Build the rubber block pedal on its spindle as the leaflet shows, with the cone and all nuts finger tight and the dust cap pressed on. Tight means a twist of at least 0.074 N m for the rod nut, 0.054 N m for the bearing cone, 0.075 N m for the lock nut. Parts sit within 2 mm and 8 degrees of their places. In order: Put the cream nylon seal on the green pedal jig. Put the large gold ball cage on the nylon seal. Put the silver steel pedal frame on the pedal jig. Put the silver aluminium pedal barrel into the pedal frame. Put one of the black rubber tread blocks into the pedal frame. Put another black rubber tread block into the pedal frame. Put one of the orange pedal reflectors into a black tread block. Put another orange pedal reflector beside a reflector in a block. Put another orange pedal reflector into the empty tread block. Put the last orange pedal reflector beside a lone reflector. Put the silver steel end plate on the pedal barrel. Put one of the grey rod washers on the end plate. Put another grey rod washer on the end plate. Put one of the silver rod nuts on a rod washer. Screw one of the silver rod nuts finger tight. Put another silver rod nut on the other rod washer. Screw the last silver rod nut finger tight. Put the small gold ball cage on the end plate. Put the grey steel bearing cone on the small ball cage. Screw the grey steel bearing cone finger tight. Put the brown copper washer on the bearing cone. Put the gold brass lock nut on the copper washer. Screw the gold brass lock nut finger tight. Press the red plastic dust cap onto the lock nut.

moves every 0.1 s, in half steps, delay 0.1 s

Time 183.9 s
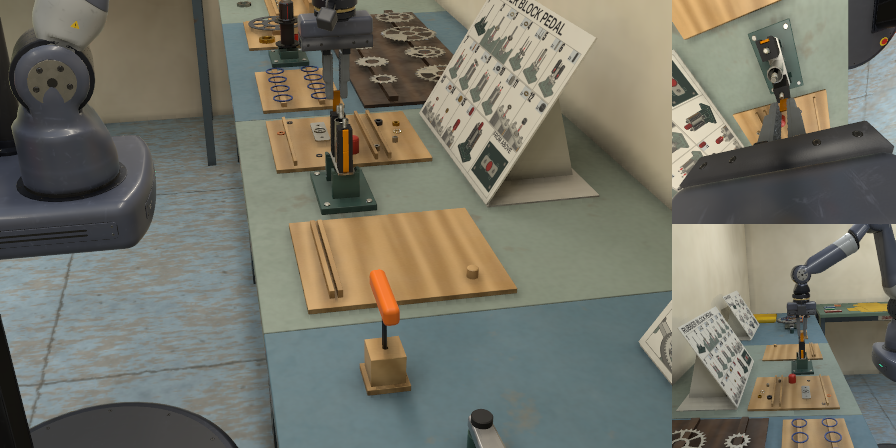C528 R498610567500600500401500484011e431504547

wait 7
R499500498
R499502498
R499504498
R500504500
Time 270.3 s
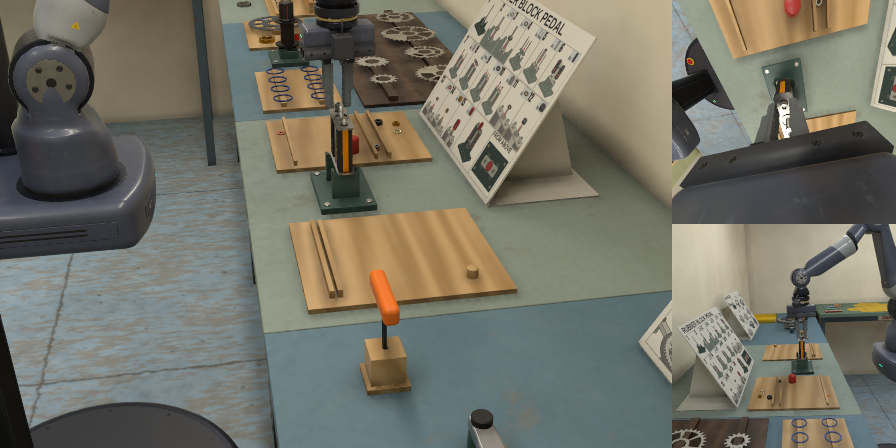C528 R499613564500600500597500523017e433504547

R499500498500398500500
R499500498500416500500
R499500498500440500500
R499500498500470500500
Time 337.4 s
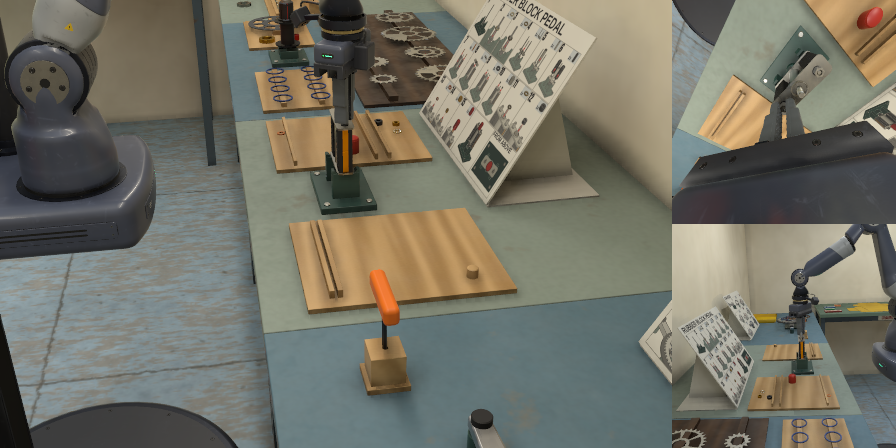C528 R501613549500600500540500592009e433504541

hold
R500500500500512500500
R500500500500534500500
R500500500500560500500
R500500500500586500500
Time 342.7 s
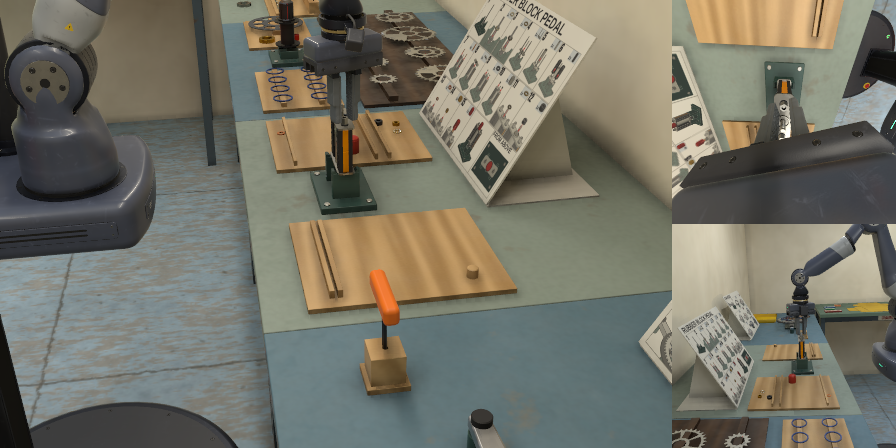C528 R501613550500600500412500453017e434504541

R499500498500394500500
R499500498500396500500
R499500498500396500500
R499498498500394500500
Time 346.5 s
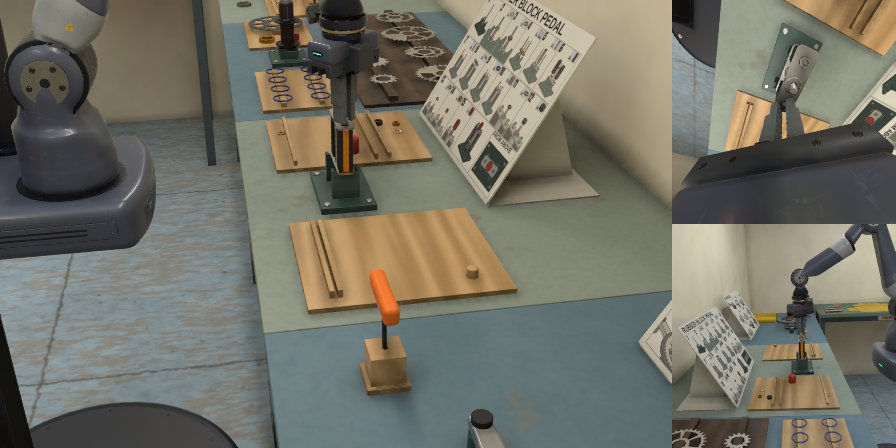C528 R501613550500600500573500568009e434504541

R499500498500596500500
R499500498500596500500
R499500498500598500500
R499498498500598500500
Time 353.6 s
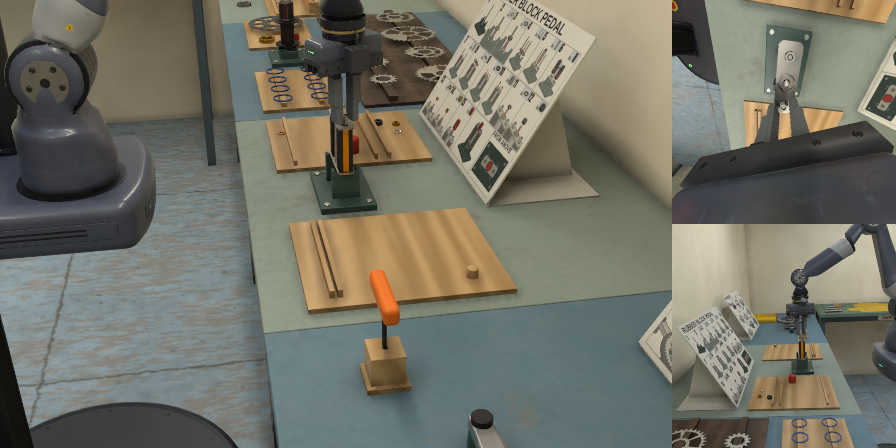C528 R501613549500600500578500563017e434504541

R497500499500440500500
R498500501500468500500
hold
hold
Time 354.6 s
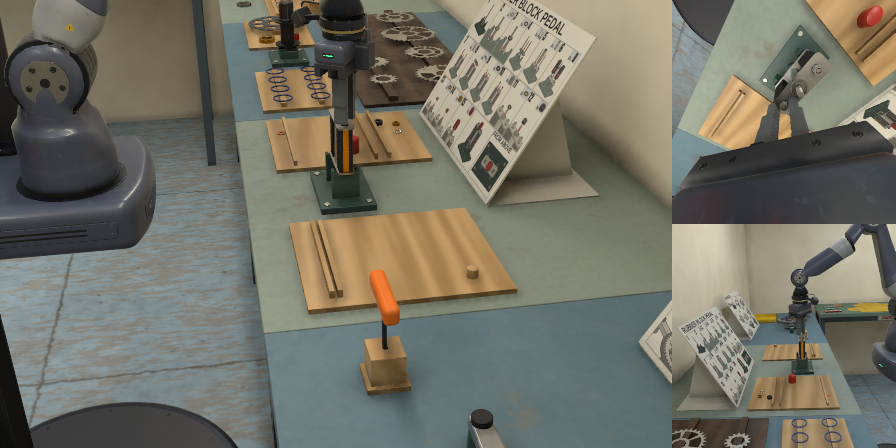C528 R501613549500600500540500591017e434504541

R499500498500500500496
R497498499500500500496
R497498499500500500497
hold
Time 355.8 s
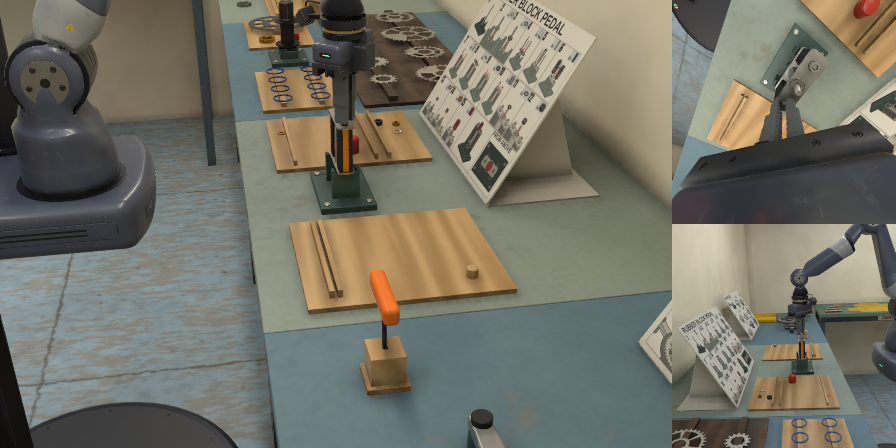C528 R501614549500600500554500584009e434505541

R499498498500588500500
R499498498500590500500
R499498498500590500500
R499498498500592500500
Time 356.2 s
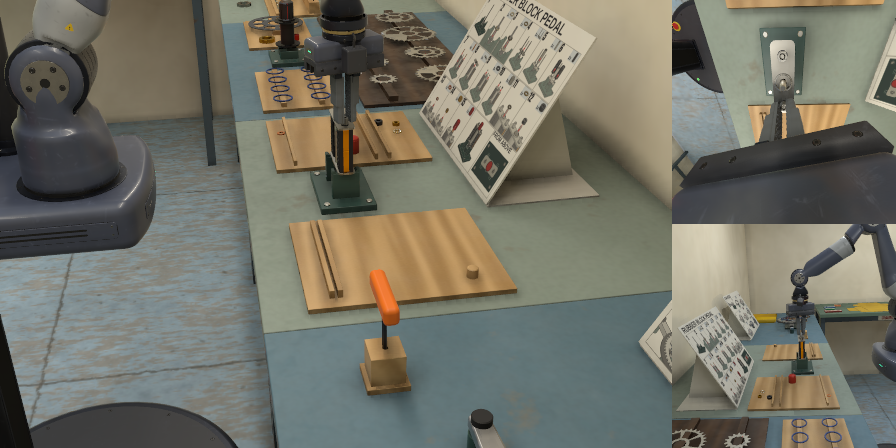C528 R501614549500600500594500534009e434504541

R497498499500592500500
R497498499500592500500
R498498501500580500500
R498498501500562500500
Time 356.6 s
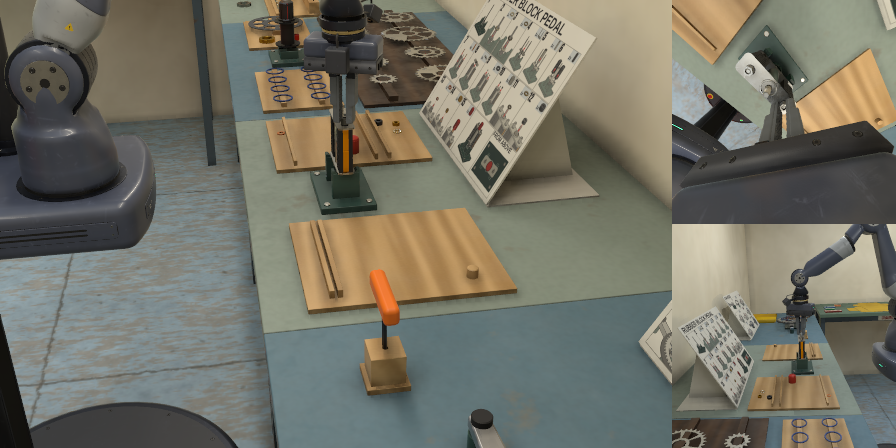C528 R501614549500600500594500466009e434504541

R498498501500540500500
hold
hold
hold
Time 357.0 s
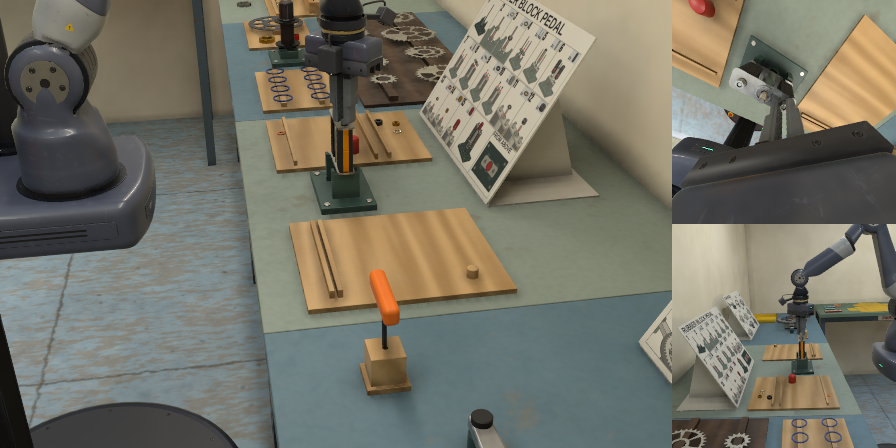C528 R501614549500600500583500444009e434504541

R500498500500520500500
R500498500500542500500
R500498500500564500500
R497498499500582500500
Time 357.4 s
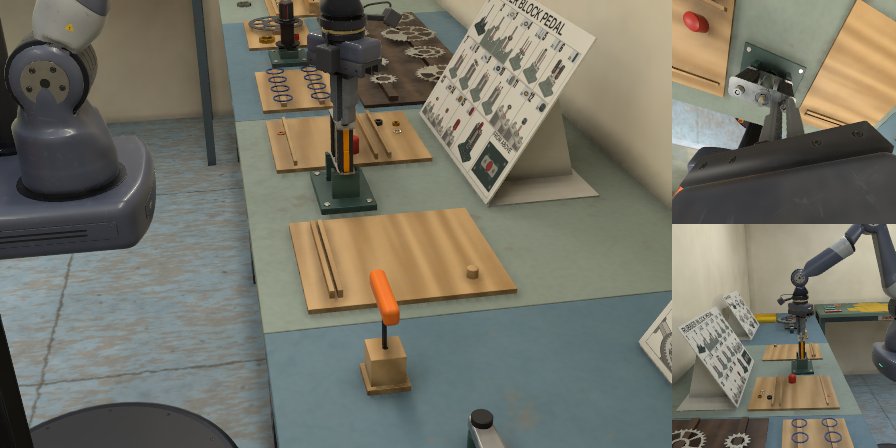C528 R501614549500600500569500428009e434504541

R497498499502590499500
R497498499502590499500
R499498498500592500500
R499498498500592500500
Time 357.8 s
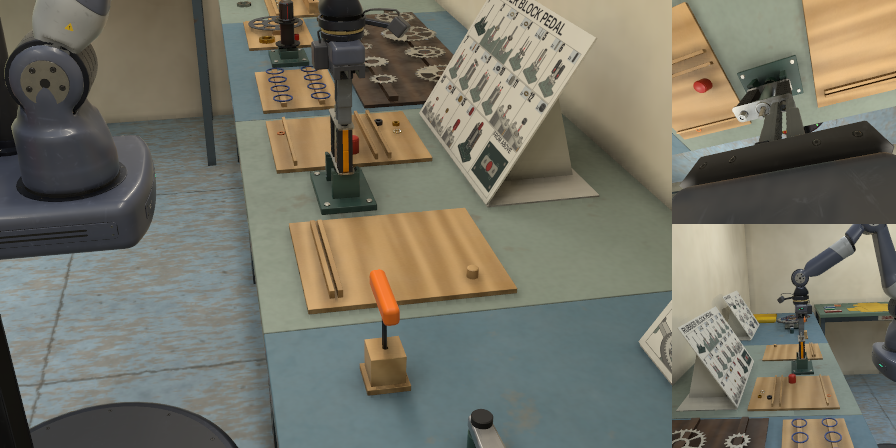C528 R501614549500600500508500400009e433504541

R499498498500590500500
R499498498500590500500
R502498499500574500500
R500496500500552500500
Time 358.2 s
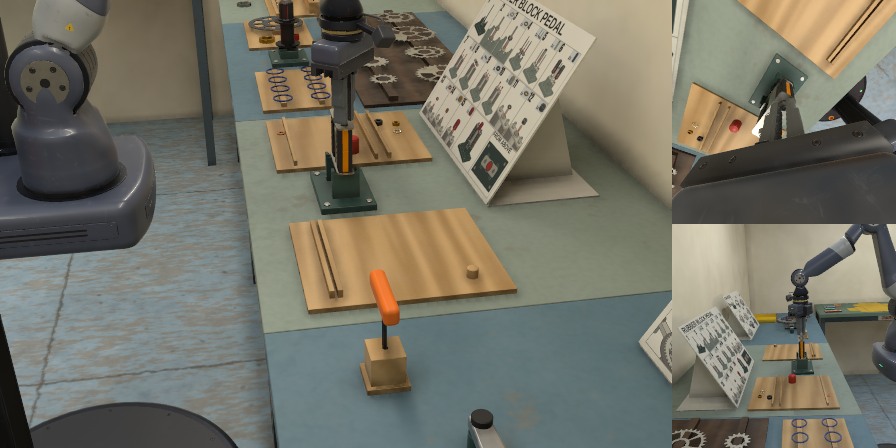C528 R501614549500600500450500413009e434504541

R500496500500526500500
R500496500502508499500
hold
hold
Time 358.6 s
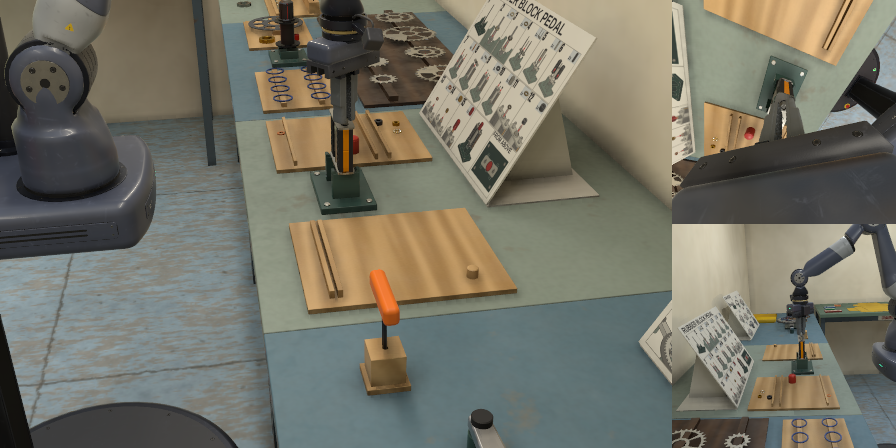C528 R501614550499600500431500428009e434505541

hold
hold
R499496498
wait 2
R499496498499520498500
R499496498499542498500
R499496498500564500500
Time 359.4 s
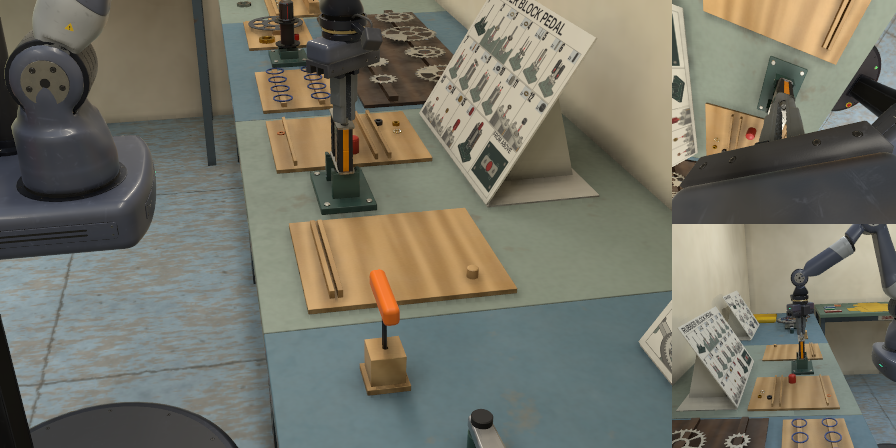C528 R501613550500600500427500432009e433504541

R499496498500582500500
R499498498500590500500
R499498498500592500500
R499498498500592500500
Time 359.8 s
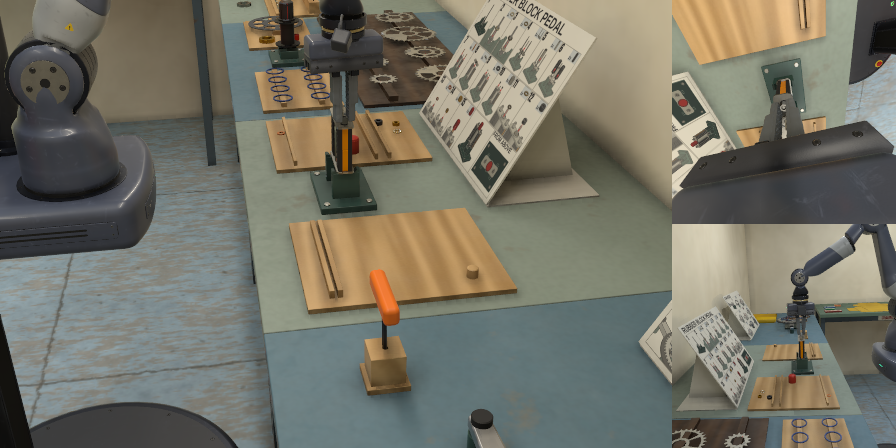C528 R501613550500600500401500483009e433504541

R499498498500592500500
R498498497500592500500
R498498497500588500500
R496498498500572500500
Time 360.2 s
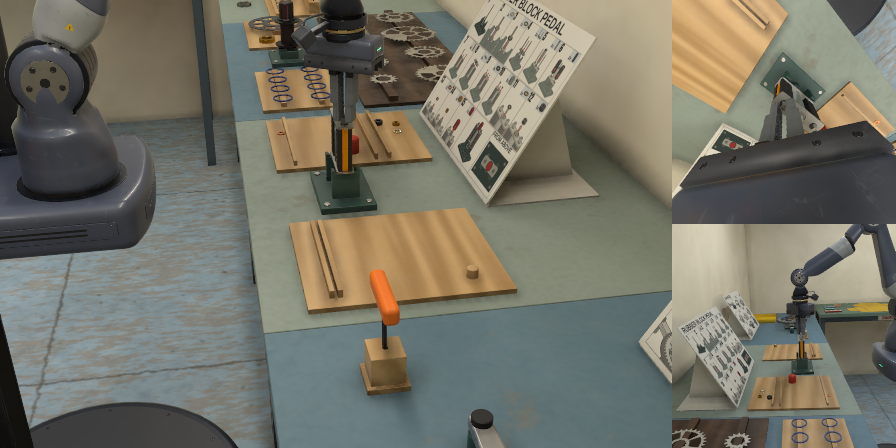C528 R501613550500600500414500550009e434504541

R496498498500552500500
R497498499500530500500
R499498498
hold
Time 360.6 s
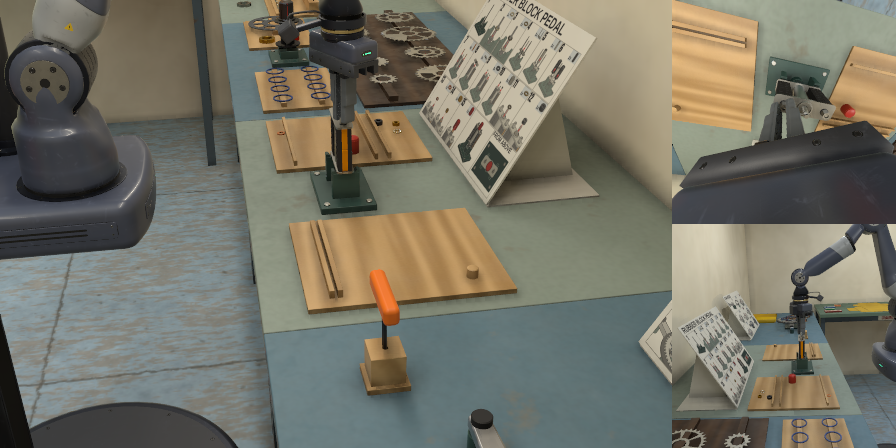C528 R501613550500600500440500580009e433504541

hold
hold
R499498498499500498508
hold
hold
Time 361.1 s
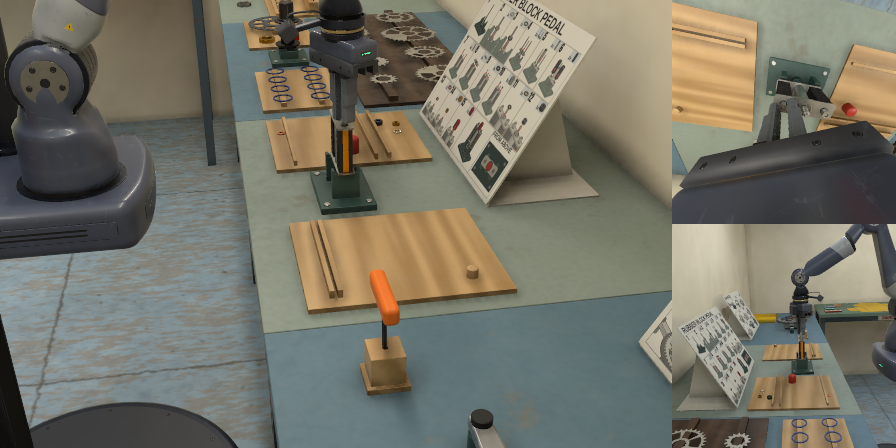C528 R501613549500600500441500581017e433504541

hold
hold
hold
R499500498500496500500
R499500498500478500500
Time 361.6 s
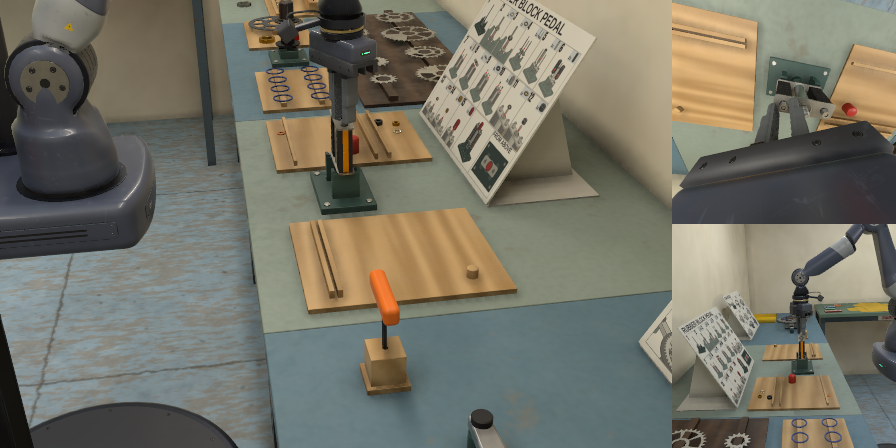C528 R501613549501600500441500581017e433504541

R500500500500454500500
R500498500500428500500
R500498500500406500500
R499500498500396500500
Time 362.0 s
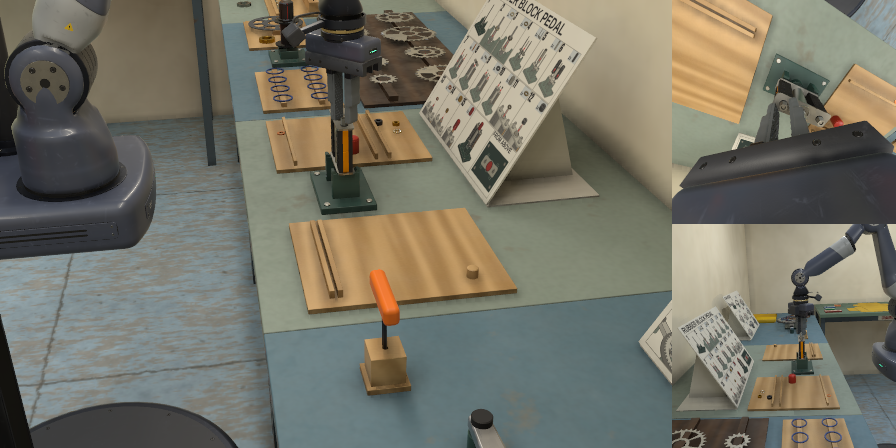C528 R501613550500600500418500557017e433504541

R499500498500394500500
R499500498500394500500
R497498499500394500500
R499500498500394500500
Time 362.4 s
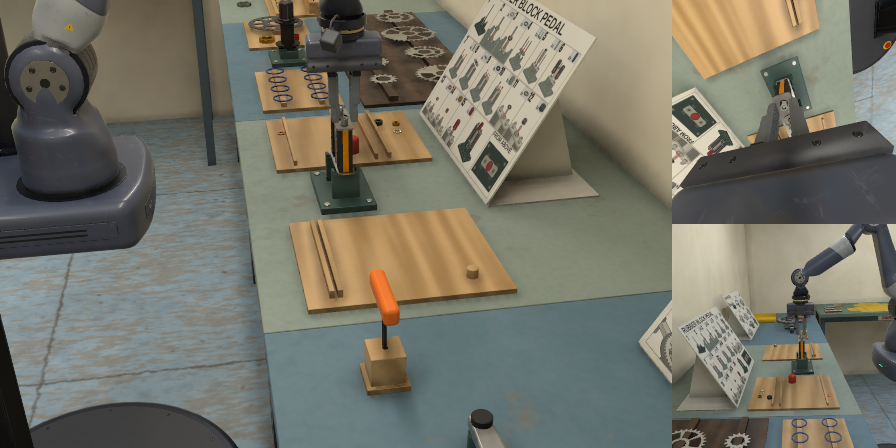C528 R501613549500600500402500481017e433504541

R499500498500394500500
R500500500500394500500
R500498500500394500500
R500498500500394500500
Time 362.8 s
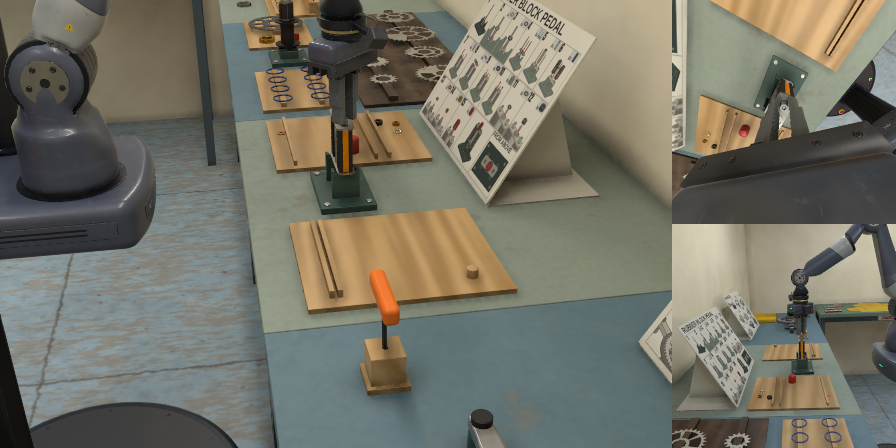C528 R501613549500600500446500416017e433504541

R499498498500394500500
R499500498500396500500
R499500498500396500500
R499500498500394500500
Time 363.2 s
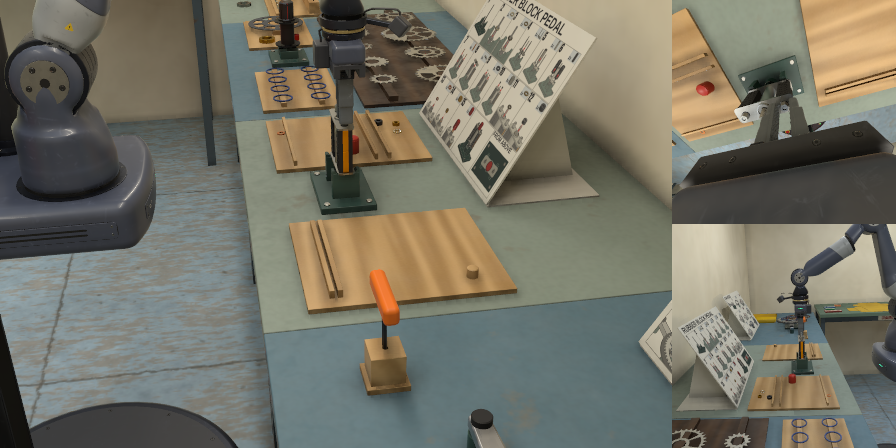C528 R501613549500600500524500403017e434504541

R498498497500394500500
R497498499500394500500
R497498499499396498500
R497500499499396498500
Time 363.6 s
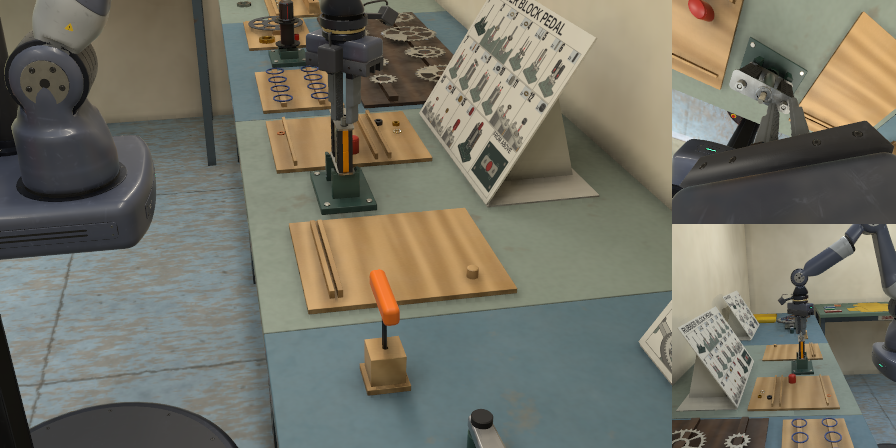C528 R501613549500600500587501450017e434504541

R497500499500394500500
R500500500500394500500
R500500500500394500500
R497498499500394500500
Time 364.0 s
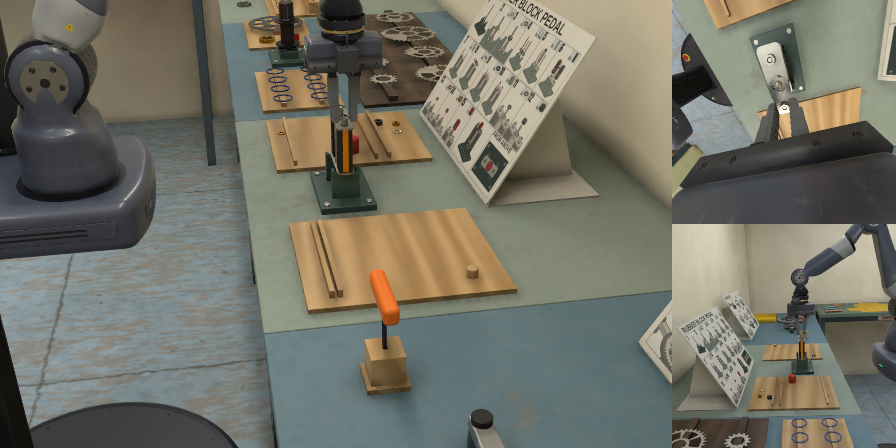C528 R501613549500600500598500518017e433504541

R497498499500400500500
R499500498500416500500
R500500500500440500500
R500498500500468500500
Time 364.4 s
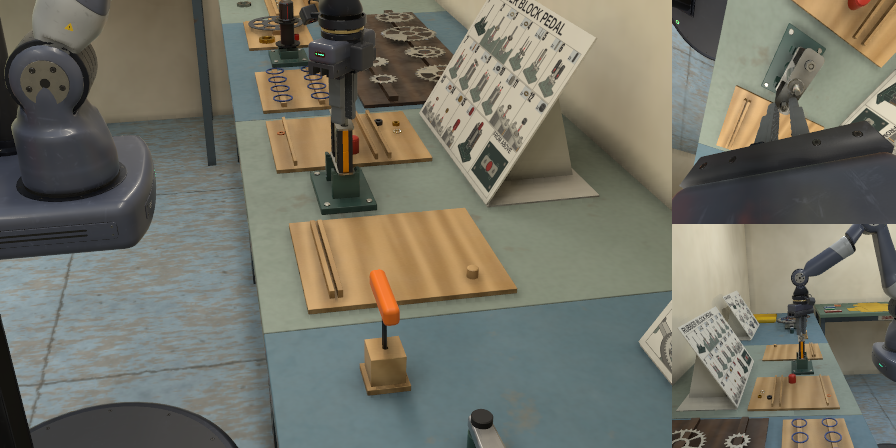C528 R501613550500600500553500585017e433504541

hold
hold
R499500498
hold
hold
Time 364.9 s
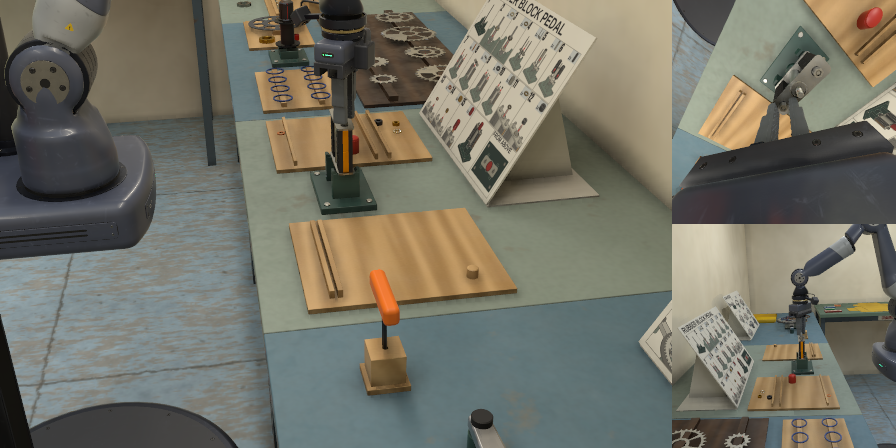C528 R501613550500600500540500592017e434504541

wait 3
R497500499
hold
R499500498
hold
hold
R500500500500500500496
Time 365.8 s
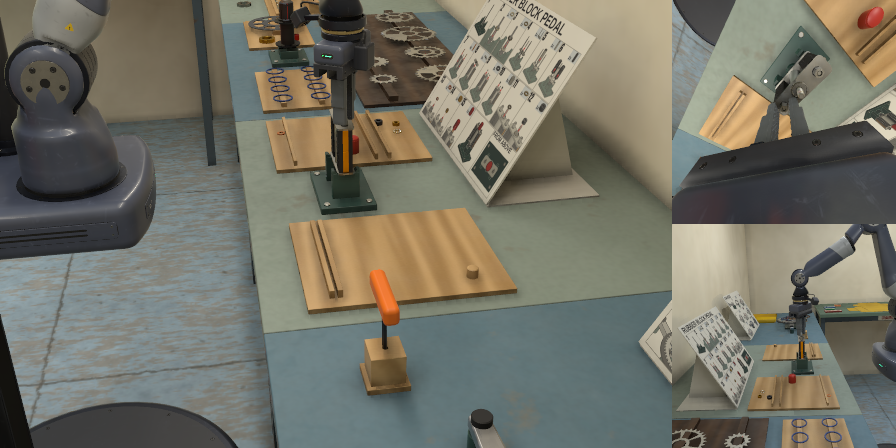C528 R501614550500600500540500591017e434504541

hold
R499498498500500500496
R499498498502500499496
R497498499502500499497
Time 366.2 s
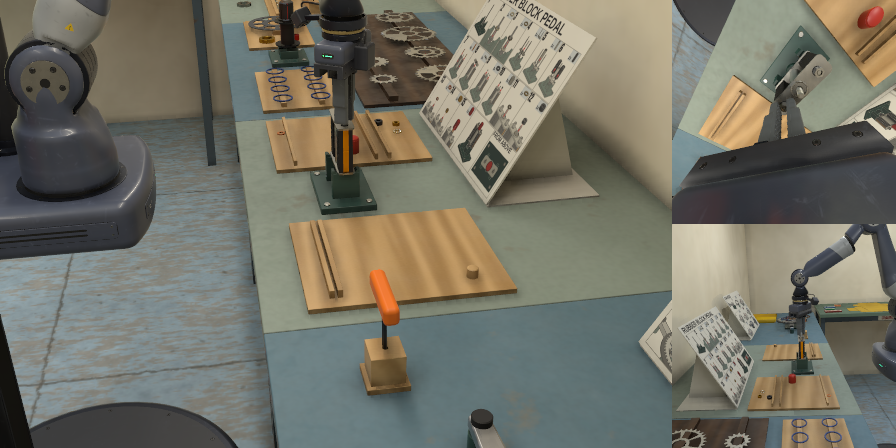C528 R501614550500600500540501591011e434504541

hold
hold
R500500500500500500497
R500500500500504500500
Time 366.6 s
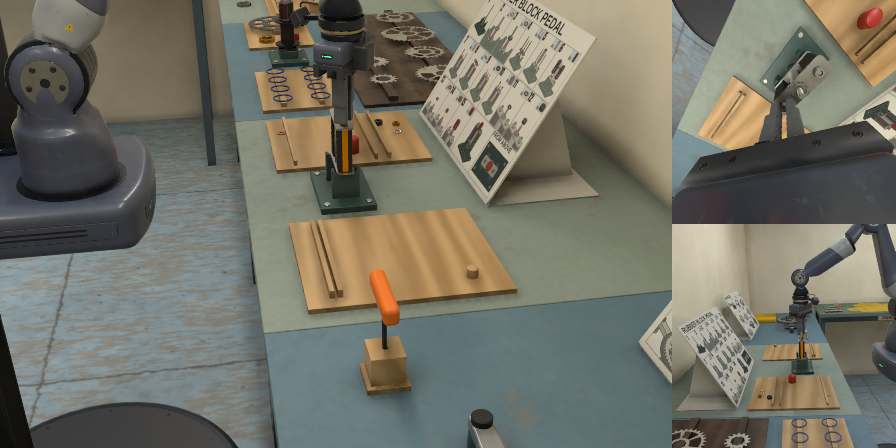C528 R501614550500600500540500592009e433504541

R500498500500518500500
R500498500500538500500
R500498500500560500505
R497498499500578500500
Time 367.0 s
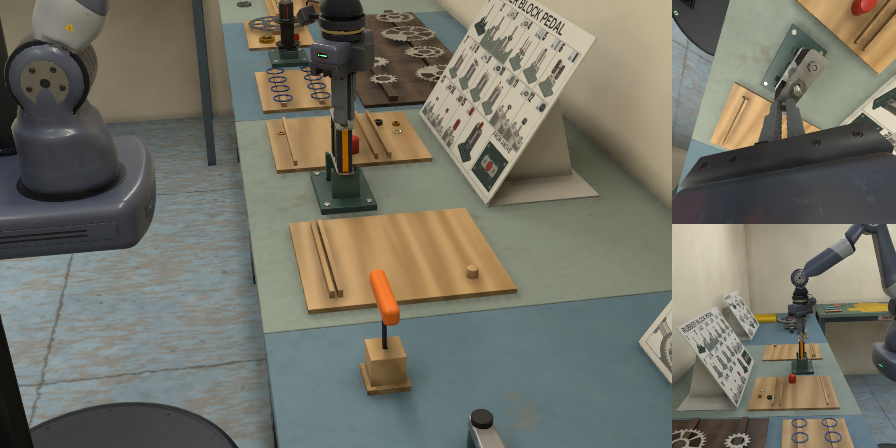C528 R501614550500600500558500581010e434504541

R497500499500584500505
R499500498500586500500
R499500498500586500500
R499500498500584500500
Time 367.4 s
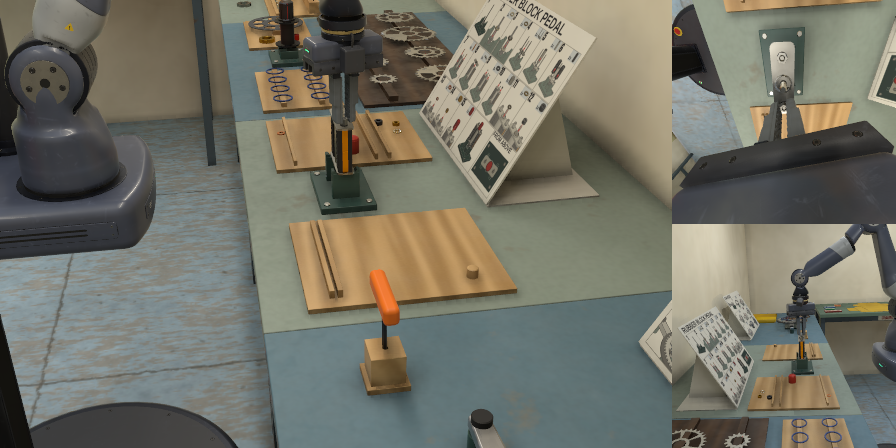C528 R501614550500600500595500531010e434504541

R499500498500568500500
R499500498500550500500
R499500498500526500500
hold
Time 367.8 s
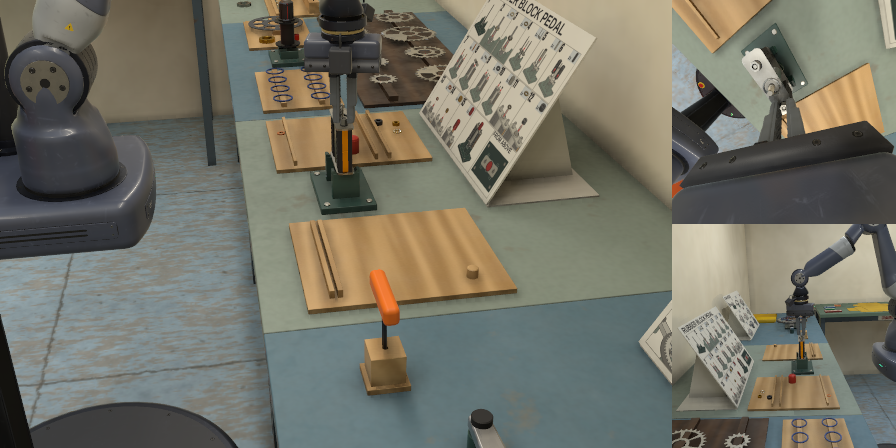C528 R501614549500600500599500486010e434504541

hold
R497500499500500500515
R497500499500500500508
hold
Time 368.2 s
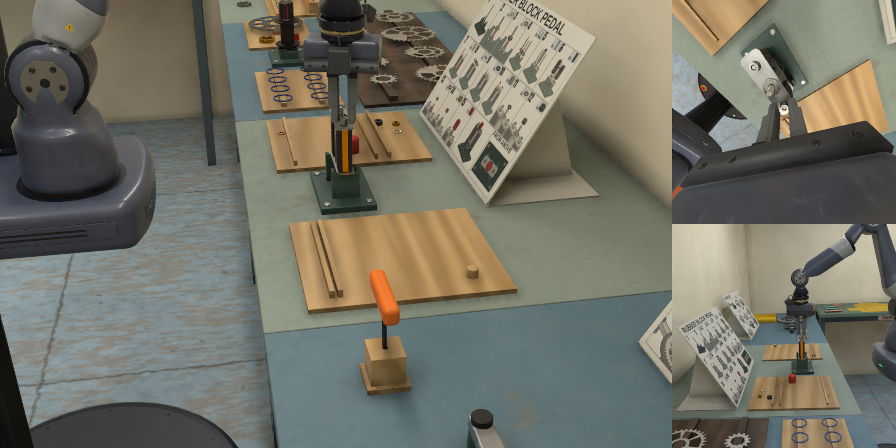C528 R501614549500600500599500485018e434504541

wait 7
R500494500
R500486500
R499474498
R501466502
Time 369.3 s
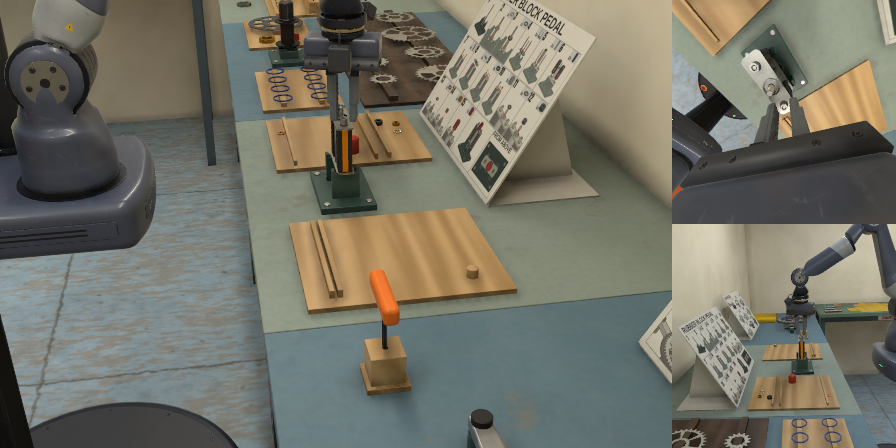C528 R501612550500600500599500485018e433504541

R509468520500496500500
R518474541500492500505
R526488557500488500500
R531498568500486500500
